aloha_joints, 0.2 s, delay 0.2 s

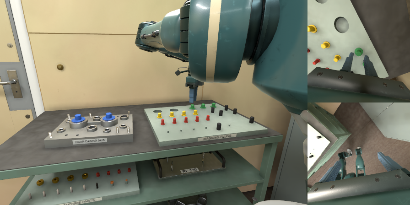R joints 105 53 -81 125 -70 102 -105, 341 -187 248, 0 0 -100, 0 -100 0, 110. L joints 95 44 -109 76 -83 76 -71, 546 298 67, 0 0 -100, 98 -21 0, 32. Torso joints 416. Base. Camera -270 210 292, 90 33 -29, 34 -94 -1
[1.662, 0.767, -1.905, 1.335, -1.441, 1.327, -1.245, 0.29, 1.841, 0.921, -1.416, 2.173, -1.220, 1.776, -1.839, 1.00, 0.416, 0.000, 0.000, 0.000]

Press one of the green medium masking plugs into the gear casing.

[1.602, 0.756, -1.913, 1.314, -1.464, 1.269, -1.247, 0.00, 1.841, 0.922, -1.416, 2.174, -1.219, 1.775, -1.838, 1.00, 0.416, 0.000, 0.000, 0.000]
